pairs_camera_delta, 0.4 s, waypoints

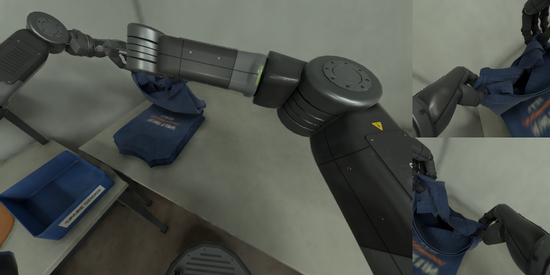R -96 -198 470, 0 30 96, 24 -93 29, 2, tips 14 42 123, 22 59 127, 3 59 127, -13 51 122, -28 50 109. L -272 -259 528, 27 39 88, -59 79 -16, 0, tips 21 -46 121, 20 -63 127, 3 -57 125, -13 -52 122, -28 -54 110. Base. Head 5 38. Camera 464, -1 -68 -74

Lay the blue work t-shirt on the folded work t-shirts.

R: position x=-46 y=+147 z=+12 rotation rx=-11.3 ry=-2.2 rz=+2.2 grip=-2 thumb thumb_x=+7 thumb_y=+40 thumb_z=-25 index index_x=-3 index_y=-31 index_z=-16 middle middle_x=+1 middle_y=-17 middle_z=-9 ring ring_x=+0 ring_y=-2 ring_z=-1 little little_x=+0 little_y=+0 little_z=+0 | L: position x=-46 y=+148 z=+13 rotation rx=-8.8 ry=-5.4 rz=+4.8 thumb thumb_x=+1 thumb_y=-35 thumb_z=-23 index index_x=-1 index_y=+31 index_z=-14 middle middle_x=+1 middle_y=+12 middle_z=-6 ring ring_x=+0 ring_y=+0 ring_z=+0 little little_x=+0 little_y=+0 little_z=+0 | base forward=+0 left=+0 turn_left=+0.0
